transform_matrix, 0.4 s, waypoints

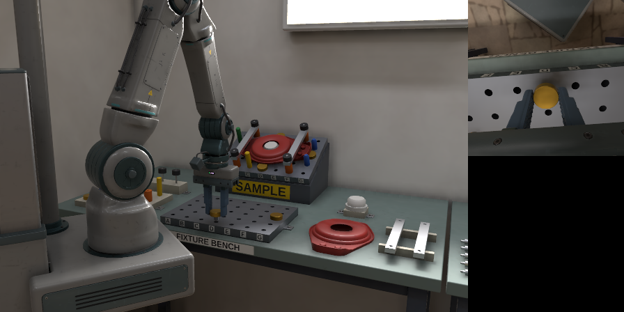R 334 133 55, 0 0 -100, -62 79 0, 33. Base. Camera -140 -925 455, 44 87 -22, 90 -45 0
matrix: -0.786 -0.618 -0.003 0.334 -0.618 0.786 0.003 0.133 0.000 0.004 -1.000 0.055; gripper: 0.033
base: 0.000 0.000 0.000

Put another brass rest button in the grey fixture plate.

matrix: -0.786 -0.618 -0.002 0.334 -0.618 0.786 0.003 0.134 0.000 0.004 -1.000 0.053; gripper: 0.000
